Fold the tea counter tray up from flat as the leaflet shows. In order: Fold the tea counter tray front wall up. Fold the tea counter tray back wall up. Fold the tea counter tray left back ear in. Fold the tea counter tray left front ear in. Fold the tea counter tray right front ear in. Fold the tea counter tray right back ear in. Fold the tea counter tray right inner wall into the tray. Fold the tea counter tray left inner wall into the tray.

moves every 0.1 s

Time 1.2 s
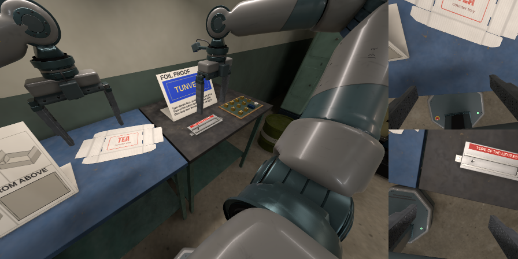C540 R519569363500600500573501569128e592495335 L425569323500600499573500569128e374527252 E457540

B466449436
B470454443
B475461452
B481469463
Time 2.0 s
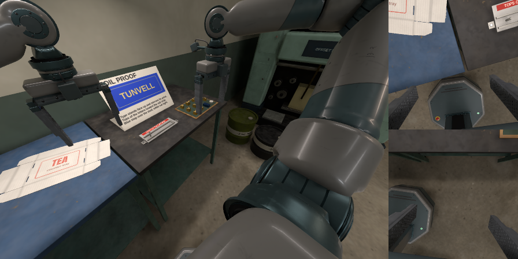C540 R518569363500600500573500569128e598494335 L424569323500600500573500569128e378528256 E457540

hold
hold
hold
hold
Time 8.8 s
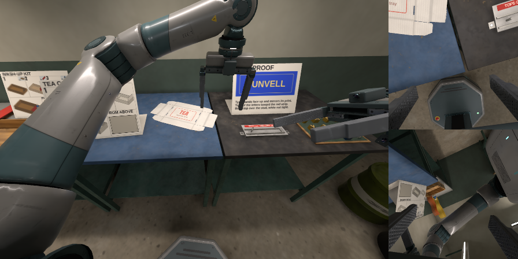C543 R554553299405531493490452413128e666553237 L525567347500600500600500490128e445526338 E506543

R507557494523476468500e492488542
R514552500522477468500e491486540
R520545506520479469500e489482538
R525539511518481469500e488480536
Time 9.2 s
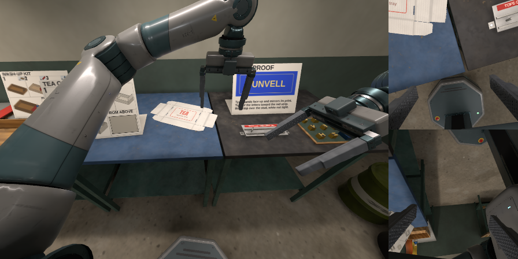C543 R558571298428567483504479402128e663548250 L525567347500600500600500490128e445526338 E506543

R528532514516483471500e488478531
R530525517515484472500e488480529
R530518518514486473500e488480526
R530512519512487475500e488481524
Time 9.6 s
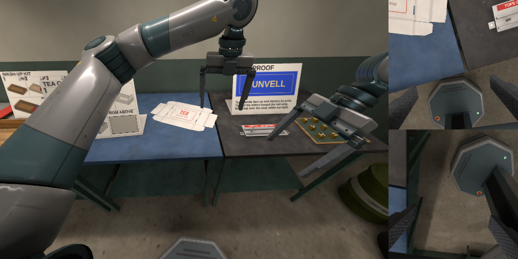C543 R569582304457589486519494402128e660541259 L526567347500600500600500490128e445526338 E506543

R528507519511489477500e489481520
R527503518510491479500e490482516
R524500516509493481500e491483513
R521498514507494483500e492485512
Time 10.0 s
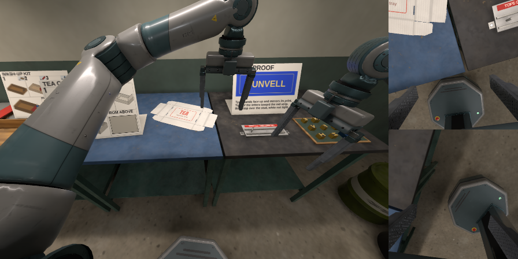C543 R578584310483598494529499404128e657534265 L526567347500600500600500490128e445526338 E506543

R518497512506495486500e492487510
R514496510504496489500e494490508
R510496508503497492500
R506496505502498494500
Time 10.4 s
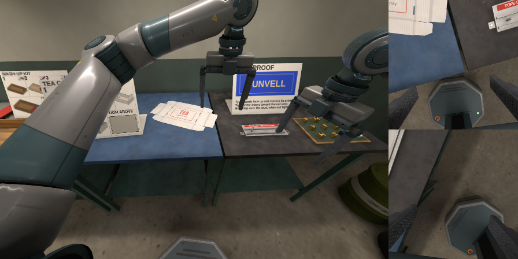C543 R584583314497600499534500406128e654530267 L526567347500600500600500490128e445526338 E506543

hold
hold
R500499499
hold
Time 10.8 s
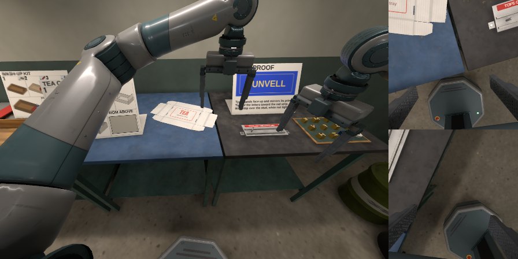C543 R585582315500600500535500406128e654530268 L526567347500600500600500490128e445526338 E506543

hold
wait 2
R498499498
R497498498
hold
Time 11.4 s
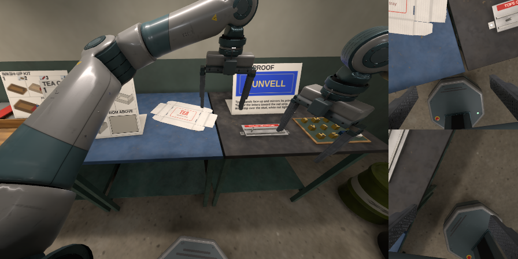C543 R585582315500600500535500406128e654530268 L526567347500600500600500490128e445526338 E506543

hold
hold
L495501504500498500493e497498500
L479509531498489499500e478488497
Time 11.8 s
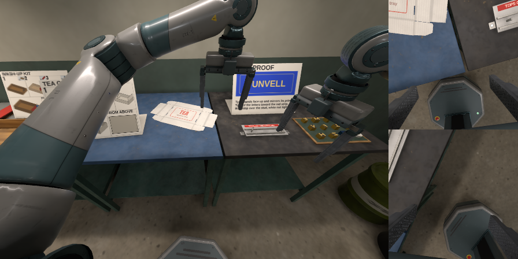C543 R585582315500600500535500406128e654530268 L525568347500600500600500491121e445526338 E506543

L459517562496479497487e464492498
L444525584495471496500e459506500
L440529589495468495493
L445532584495468496500
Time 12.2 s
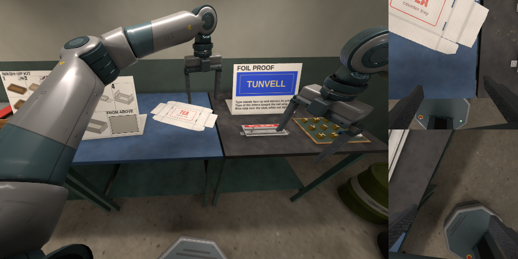C543 R585582315500600500535500406128e654529268 L508576375505600494597496525107e433526337 E506543

L450534578495468497493
L457535569495468497500
L461536563495467497493
L466538555496467497500
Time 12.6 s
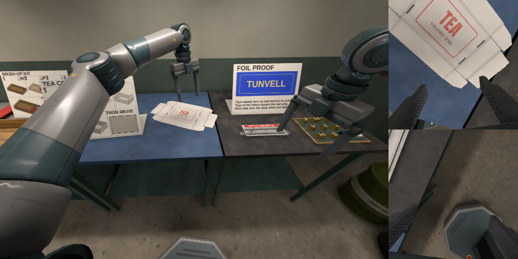C543 R585582315500600500535500406128e654530268 L493588399512599489580496560093e432535339 E506543

L470539547496468497493
L477540538496468497500
L483539529496468497494
L490539519496470497500
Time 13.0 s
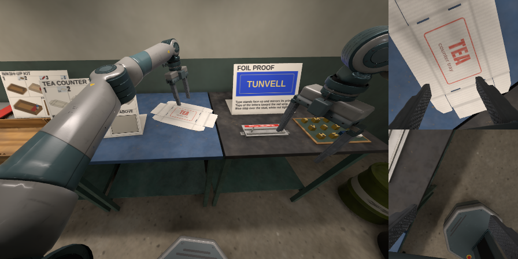C543 R585582315500600500535500406128e654530268 L485602413520597489552499586080e439543341 E506543

L495540511497474497500
L499542504498484498500
L500542500499492499500
L500530498
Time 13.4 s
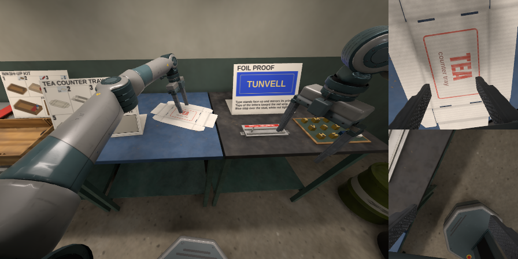C543 R585582315500600500535500406128e654530268 L485616415524597491535500594080e438552341 E506543

L500515498
hold
hold
hold
hold
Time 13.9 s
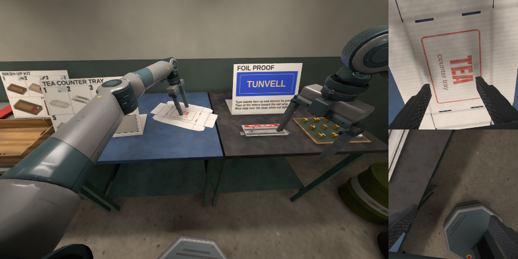C543 R585582315500600500535500406128e654530268 L485619415524597491535500594080e438554341 E506543

R499499499
L498498497
L498498496
hold
hold
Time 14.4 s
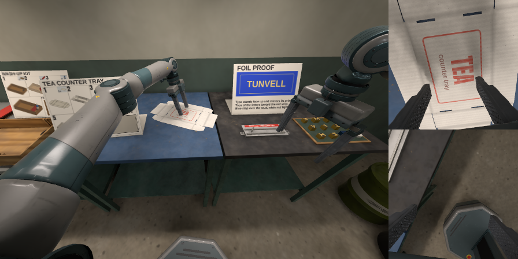C543 R585582315500600500535500406128e654530268 L485619415524597491534500594080e436554341 E506543

hold
L499508497
L499517497
L498522497
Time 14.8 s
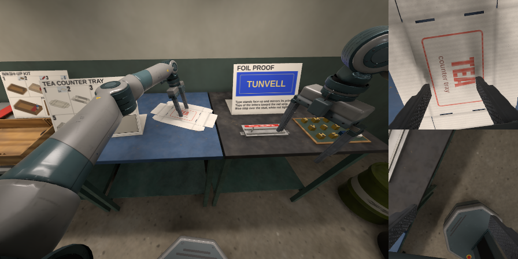C543 R585582315500600500535500406128e654530268 L485622414524597491535500594080e436555341 E506543

L498519498
L498512498
L499507497
L503504489500497500500
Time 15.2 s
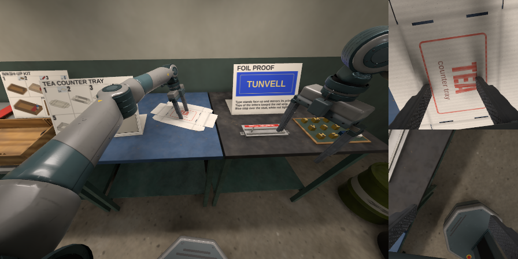C543 R585582315500600500535500406128e654530268 L485626414524597491535500594080e436558341 E506543

L508504478500494500500
L513504466500491500500
L515504458500490499500
L517504452499488499500
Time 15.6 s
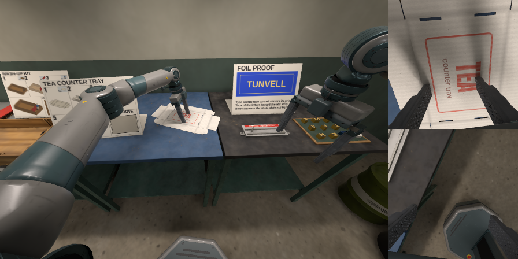C543 R585582315500600500535500406128e654530268 L489626404525597494525500597079e423558340 E506543

L518504449499487499500e462500491
L518504447500486499500
L517504444500486499500
L516503444500485498500
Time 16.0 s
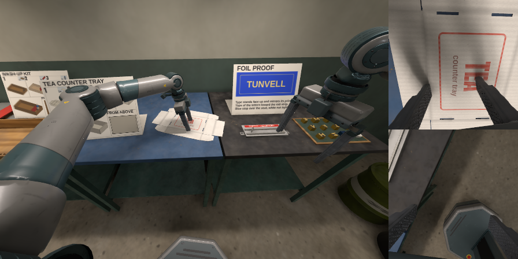C543 R585582315500600500535500406128e654530268 L495626387525597498509499600079e411557337 E506543

L515503443499485498500
L513503445499485499500
L511503446499486499500
L508502450500487500500
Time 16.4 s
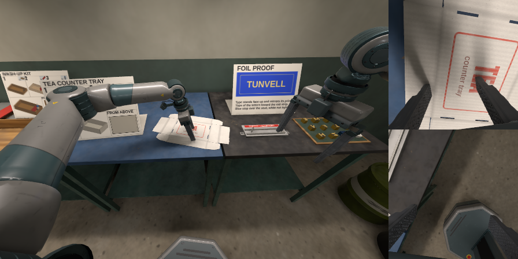C543 R585582315500600500535500406128e654530268 L499626369526597502491500600079e404556335 E506543

L506502453500488499500
L505502458500489500500e494496498
L503502464499491500500
L501502476
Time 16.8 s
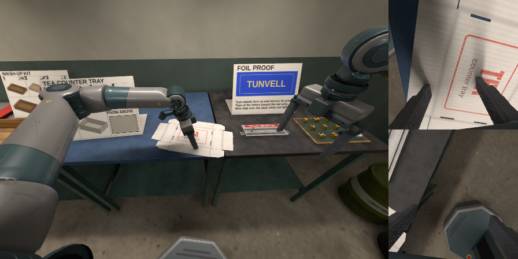C543 R585582315500600500535500406128e654530268 L501626355525597506479500598079e401554334 E506543

hold
hold
hold
hold
R472506504504505501495 L500497499
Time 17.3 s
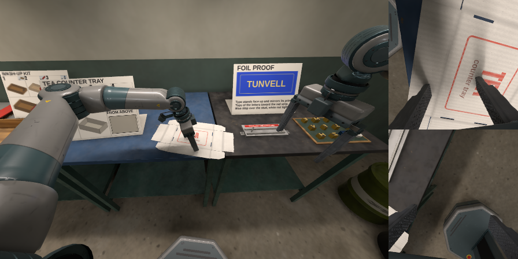C543 R585582315500600500535500406128e654530268 L501626353525597506478500598079e401554334 E506543

R446513510508510502491e478492536 L500492500500500500505
R424519515510513503500e465487552 L500485505500503502500
R419520516511514503495e457487558 L499480513500507504500
R417520515511514504500e448488561 L500478529499512507500
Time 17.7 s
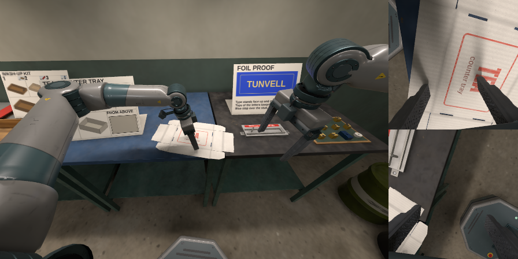C543 R564588320499600510522510403114e644526283 L501622355523597505481500598084e403551334 E506543

R416520513511514504495e439489563 L502479545499516510503
R416520513511514505500e432491561 L503486557498518512500
R417520513511514505496e426494558 L503493562499519513503
R419520514511514505500 L502498557499520513500
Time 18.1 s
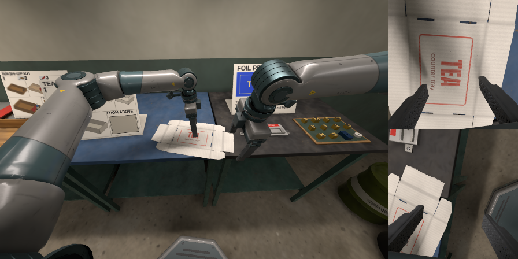C543 R536595325498597523505523403105e622522304 L502617373511599498501501600090e417546338 E506543

R420520514511514505495 L501501549500519512500
R420520514511514504500 L501507532500513508500
R423518513511513504500e412508535 L500513517
R444513509508509503500 L500513506
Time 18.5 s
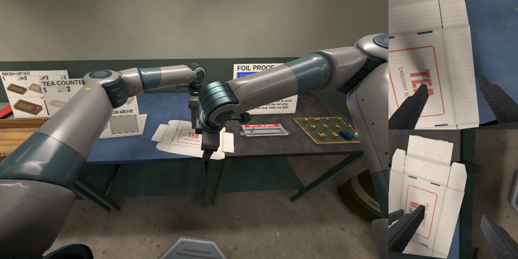C543 R509602329499594535488534407100e591523320 L503619386500600496518504598090e432547340 E506543

R470506504
hold
hold
L501499499
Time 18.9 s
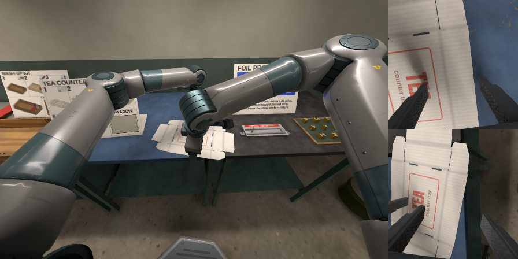C543 R502604331499592538483538409100e583523322 L503621386500600497518503598090e433548341 E506543

hold
hold
hold
R501499499 L500499500
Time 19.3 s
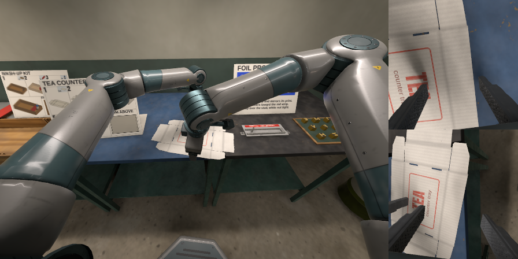C543 R502604331498592538483538409100e584523322 L503621386500600497518503598090e433548341 E506543

hold
hold
hold
R497507493501501500500 L501506497500501501500
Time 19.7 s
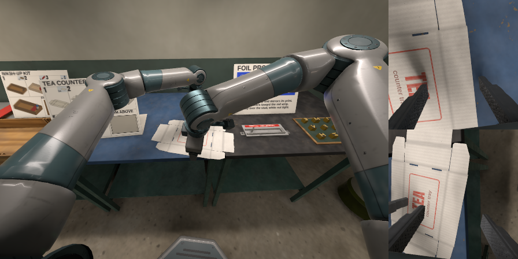C543 R502604331498592538483538409100e584524322 L503621387500600497518503598090e433548341 E506543

R493515487 L501512496
R491521482502500500500 L501515496
R491521483502500500500 L500512496
R492520484502500500500 L500509496
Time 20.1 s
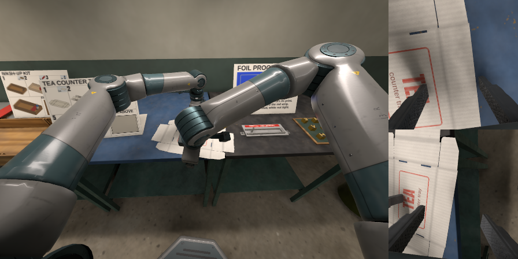C543 R499611326499591540483540410100e578527324 L503626386499600497519503598090e433550341 E506543

R494519486502500500500 L500506494
R495519489502500499500 L499503489
R496518493 L497502480
R497518496502501500500 L495502468
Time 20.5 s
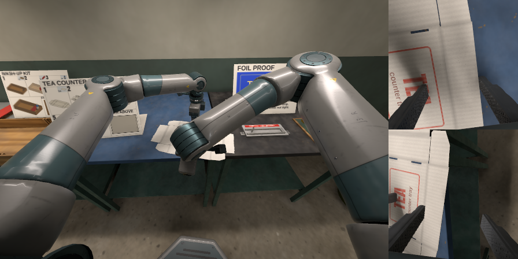C543 R497618323500591542483542411100e572532326 L503627382499600498519502598091e431551341 E506543

R499518497e495513503 L493501461
R500517499 L492502456
R501516501 L491502455
R501512504 L492502461
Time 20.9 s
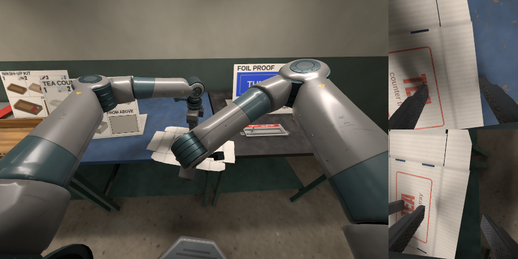C543 R497624323500590543482543411100e570536328 L500627369499600498519502598091e423550340 E506543

R502506505 L494502469
R501501504 L496502480
hold
hold
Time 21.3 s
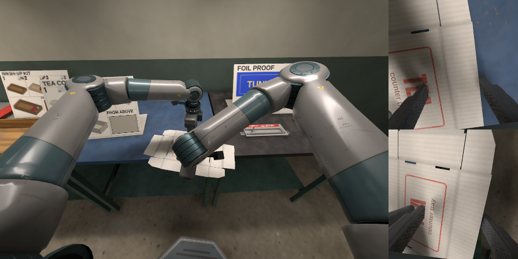C543 R498625324499590543482543411100e571538328 L499627363500600498519502598091e419550339 E506543

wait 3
R501499499
hold
hold
R501498501 L500504497
R501497502 L500505497500500500500
R501493503
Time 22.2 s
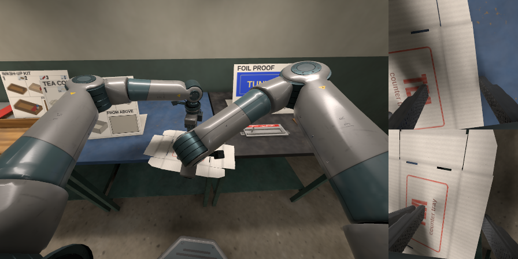C543 R498624325499590543482542411101e572538328 L499627363500600498519502598091e419550339 E506543

R501490502
R501487503500500501500
R501486503499499502496
R501487503498498505500
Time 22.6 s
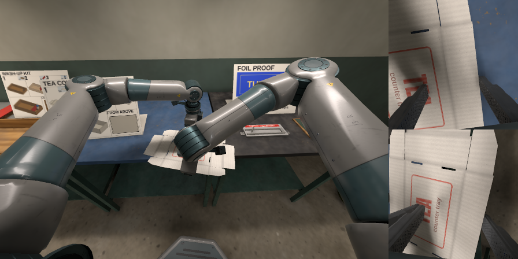C543 R498621325498591542483541410098e574535327 L499627363500600498519502598091e419550339 E506543

R500487503497497507486
R500489503496497510500
R500492505495496511484
R499494505495496513500
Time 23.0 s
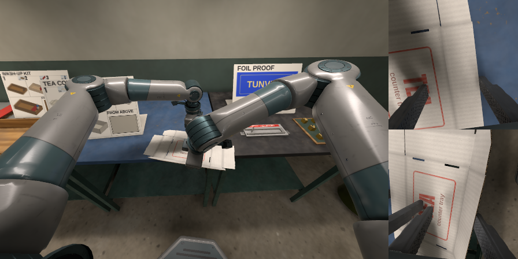C543 R498617327486592536482534408072e585536325 L499627363500600498519502598091e419550339 E506543

R499496507495496514481
R498496507496496514500e542517489
R499497508498496513486e538514488
R501496512500497511500e533512488
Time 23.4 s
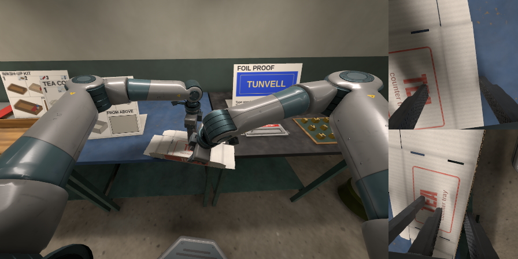C543 R497616329470590531482526405040e598541322 L499627363500600498519502598091e418550339 E506543

R503497516501498509494e530514489
R504500519501499506500e522514492
R505505520e514511495
R504510519
